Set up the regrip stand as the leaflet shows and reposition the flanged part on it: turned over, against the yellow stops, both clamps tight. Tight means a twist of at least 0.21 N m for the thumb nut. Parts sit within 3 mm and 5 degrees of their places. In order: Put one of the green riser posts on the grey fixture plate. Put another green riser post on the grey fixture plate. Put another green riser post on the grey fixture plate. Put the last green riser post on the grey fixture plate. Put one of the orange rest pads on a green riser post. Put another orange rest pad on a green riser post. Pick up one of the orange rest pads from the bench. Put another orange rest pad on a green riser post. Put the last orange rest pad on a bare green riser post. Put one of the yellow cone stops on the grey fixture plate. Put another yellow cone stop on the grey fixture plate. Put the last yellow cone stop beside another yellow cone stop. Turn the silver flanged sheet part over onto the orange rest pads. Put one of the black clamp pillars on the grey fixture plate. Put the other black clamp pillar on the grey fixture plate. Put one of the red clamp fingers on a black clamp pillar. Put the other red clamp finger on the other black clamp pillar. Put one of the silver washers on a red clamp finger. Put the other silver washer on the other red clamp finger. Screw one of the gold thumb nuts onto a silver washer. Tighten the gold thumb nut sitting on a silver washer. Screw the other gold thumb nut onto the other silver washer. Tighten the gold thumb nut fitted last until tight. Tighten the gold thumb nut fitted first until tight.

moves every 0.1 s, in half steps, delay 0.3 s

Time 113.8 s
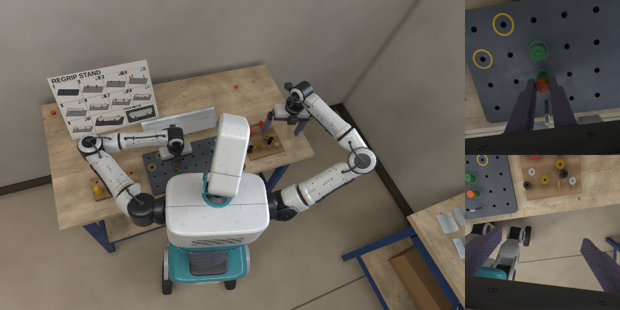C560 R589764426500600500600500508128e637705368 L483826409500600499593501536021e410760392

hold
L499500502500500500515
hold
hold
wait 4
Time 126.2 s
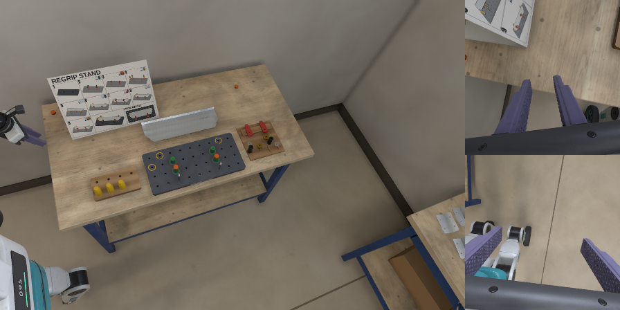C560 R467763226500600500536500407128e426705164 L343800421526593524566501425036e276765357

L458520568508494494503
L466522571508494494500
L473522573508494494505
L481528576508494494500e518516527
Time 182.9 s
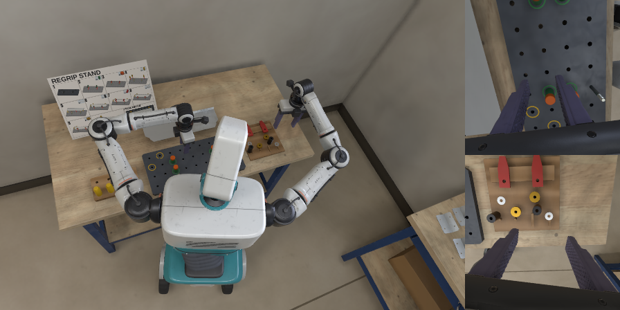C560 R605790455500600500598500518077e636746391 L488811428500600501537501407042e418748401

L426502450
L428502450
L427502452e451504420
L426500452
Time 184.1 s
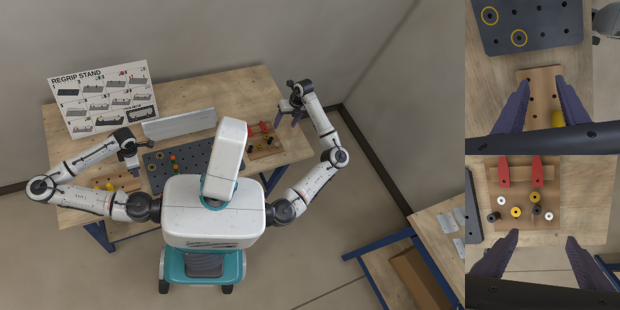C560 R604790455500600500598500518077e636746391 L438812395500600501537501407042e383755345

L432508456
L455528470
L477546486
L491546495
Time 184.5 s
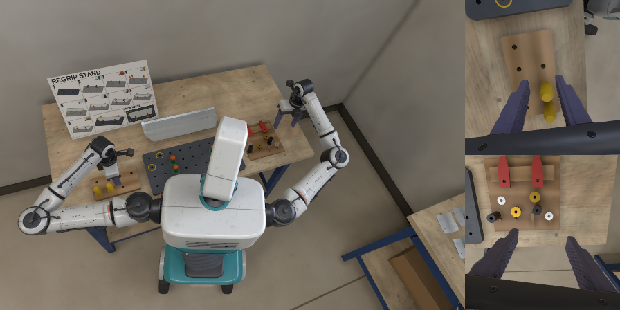C560 R605790455500600500598500518077e636746391 L422812385500600501537500407042e385759320

L498536499
L500530500
L500526500
L500522500e501506496
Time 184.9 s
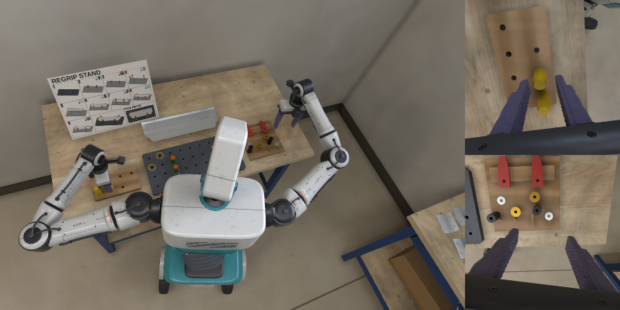C560 R605790455500600500598500518077e636746391 L415819381500600500537500407042e388760311

L500518500
L500512500
L500508500
hold
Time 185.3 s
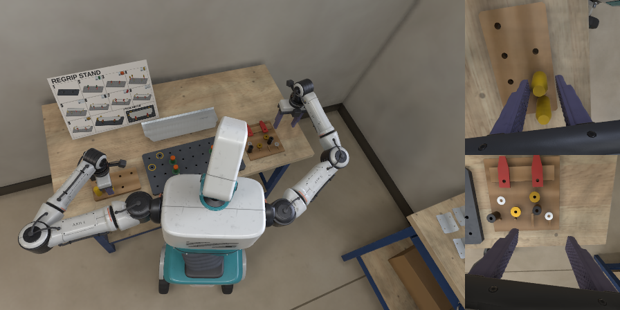C560 R604790455500600500598500518077e636746391 L415825380500600500537500407042e388760310

hold
hold
L496500505
L493500508
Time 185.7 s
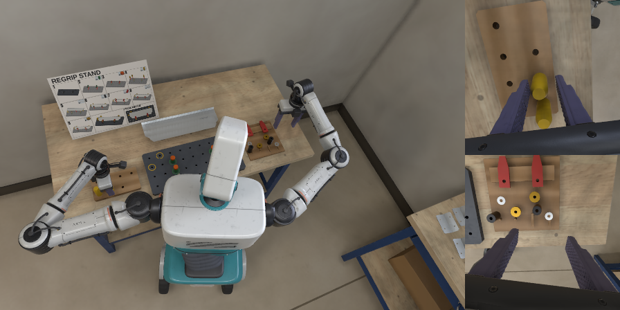C560 R604790455500600500598500518077e636746391 L415827381500600500537500407042e388760310

hold
hold
hold
L500500500500500500460
L500500500500500500460
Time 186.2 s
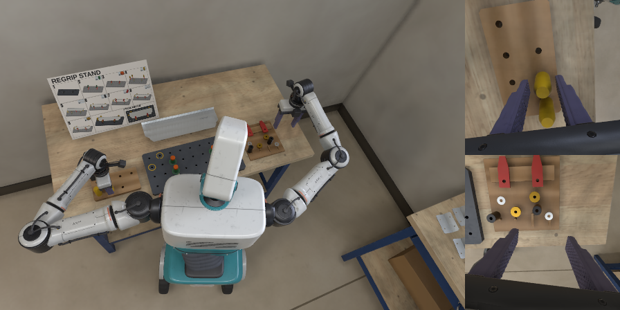C560 R604790455500600500598500518077e636746391 L414827382500600500537500407042e387760311

L500500500500500500460
hold
hold
L500500500500500500474
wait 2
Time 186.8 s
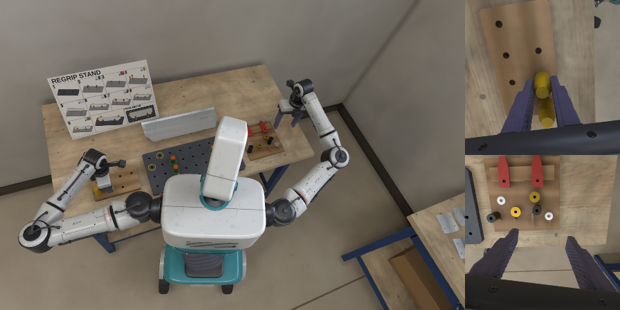C560 R605790455500600500598500518077e636746391 L414827382500600500537500407026e387760311

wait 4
L500492500
L500484500
L500470500
L501456503
L506440506
L513432511
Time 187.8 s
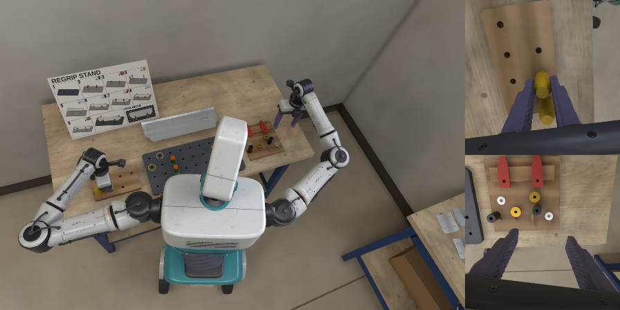C560 R604790455500600500598500518077e636746391 L414825382500600500537500407025e387760311

L526446524
L539468541
L552486553
L559496558
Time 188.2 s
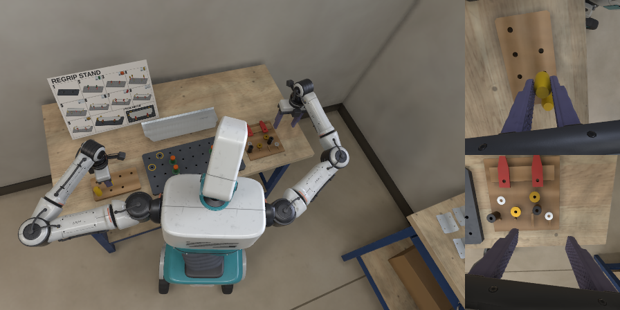C560 R604790455500600500598500518077e636746391 L416812384500600501537501407025e386760315

L561500563
L561500563
L561502563
L563502563
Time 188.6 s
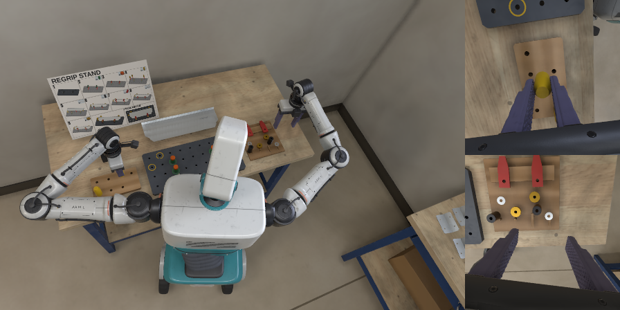C560 R604790455500600500598500518077e636746391 L428809395499600500537500407025e383756334

L563502563e527482596
L560500565
L559500564
L559502562
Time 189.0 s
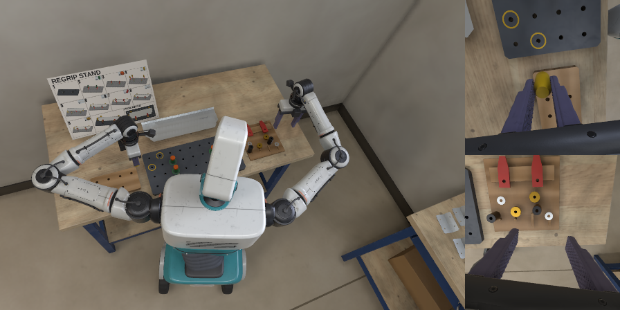C560 R604790455500600500598500518077e636746391 L442810409500600499537500407025e386754357

L559502562
L554508558
L535526539
L516542520
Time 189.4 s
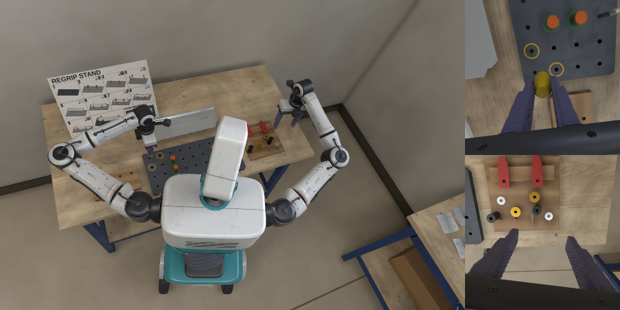C560 R604790455500600500598500518077e636746391 L455810422499600499537500407025e394751376

L504542506
L499532502e500506500
L498522499
L500516500
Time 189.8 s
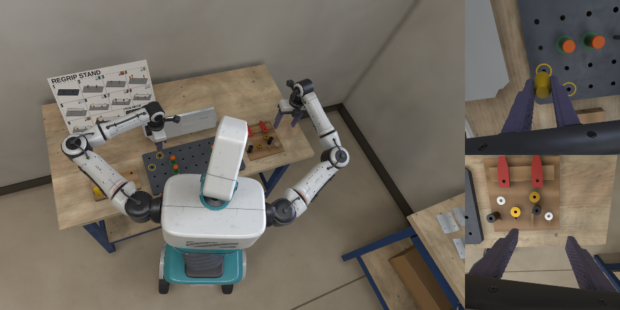C560 R604790455500600500598500518077e636746391 L462816430500600500537500407025e401752386

L501510498
L500504500
hold
L500500500
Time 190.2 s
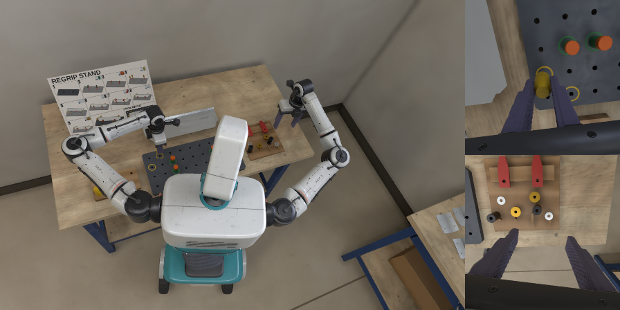C560 R604790455500600500598500518077e637745391 L462821430500600500537500407025e400754386

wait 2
L501502498
L502504494
L503506492
L501506496
L501506498
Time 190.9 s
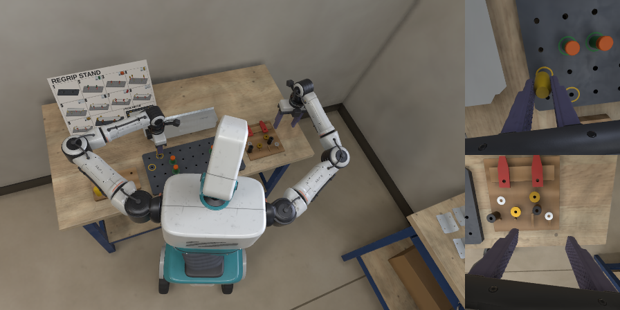C560 R605790455500600500598500518077e637745391 L462822430500600500537500407025e400754386

L500506500
L500506500
L500508500
L501508498
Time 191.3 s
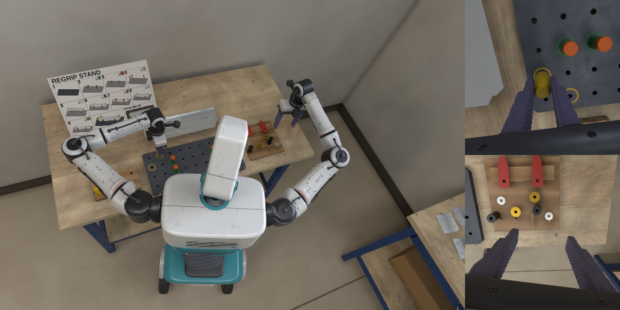C560 R605790455500600500598500518077e637745391 L462823429500600500537500407025e400755386

L503508499
L502508501
L502508501
L502508501
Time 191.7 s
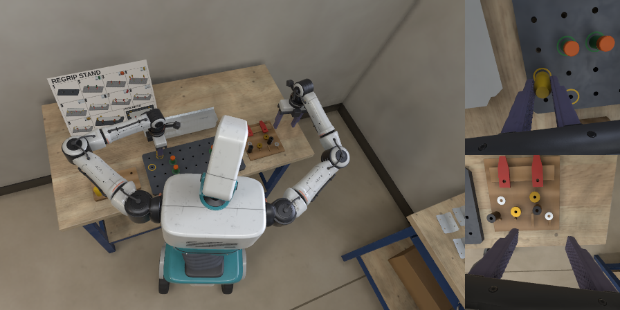C560 R604790455500600500598500518077e637745391 L462825429499600500537501407025e400755386

L502508501
L502508501
L502508501
L502508501
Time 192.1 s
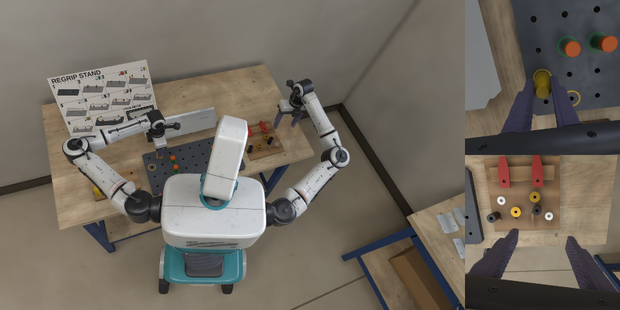C560 R604790455500600500598500518077e637745391 L462827429499600500537500407025e400756386

L500500500500500500500
hold
hold
hold
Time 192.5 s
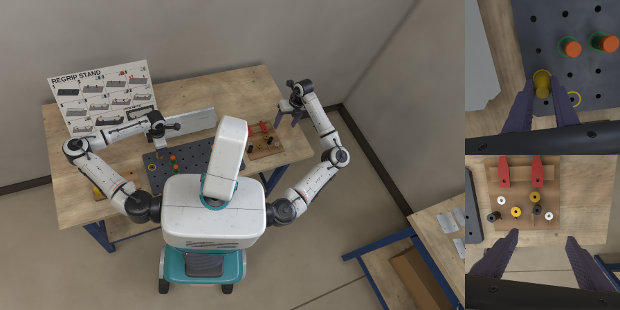C560 R604790455500600500598500518077e637745391 L462827429499600500537500407025e400756386

hold
hold
L502500501500500500517
hold
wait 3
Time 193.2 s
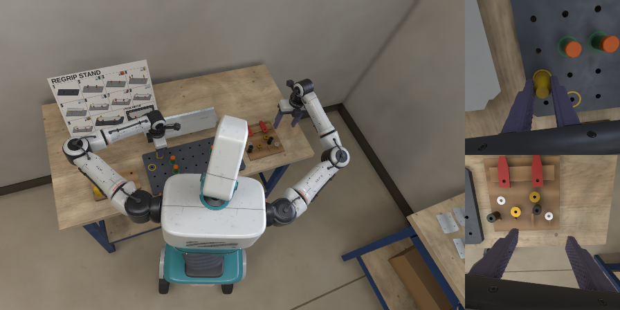C560 R604790455500600500598500518077e637745391 L462827429499600500537500407025e401756386

hold
L500480500
L499456497
L495438496
L488434492
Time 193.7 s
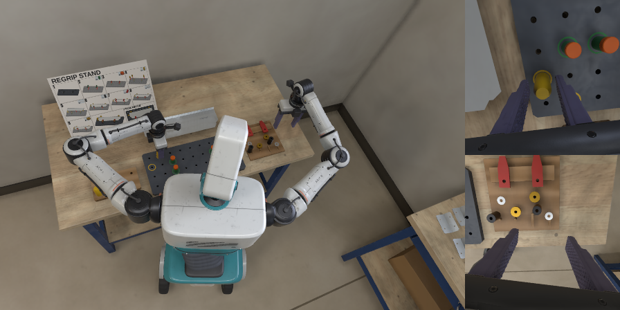C560 R604790455500600500598500518077e637745391 L462827429499600500537500407042e401756386

L472448476
L455470459
L443486451
L436494447
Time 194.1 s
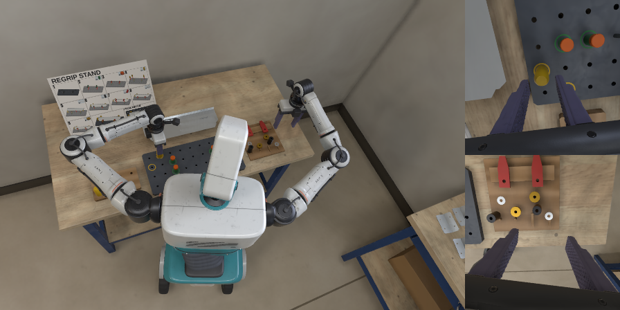C560 R605790455500600500598500518077e637745391 L461815428499600500537501407042e400752385

L435500442498500499500
L434502440
L433502442
L431502441
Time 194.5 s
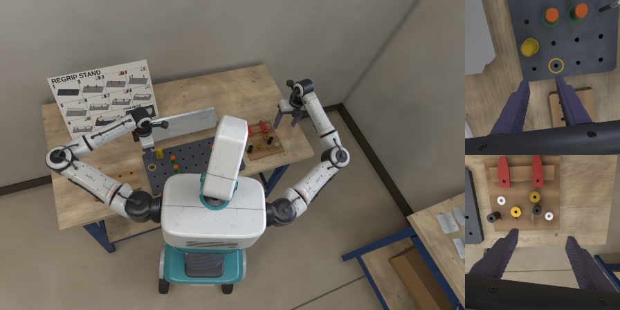C560 R604790455500600500598500518077e637745391 L449811418499600501537501407042e391752371

L429500440
L428500440
L430502438
L432502439e509512398
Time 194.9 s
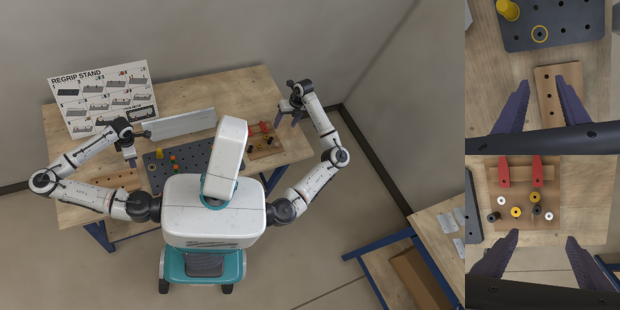C560 R605790455500600500598500518077e637745391 L434811405500600500537500407042e384754350

L433500443
L434500444e521516412
L436502445
L443508449500500500500
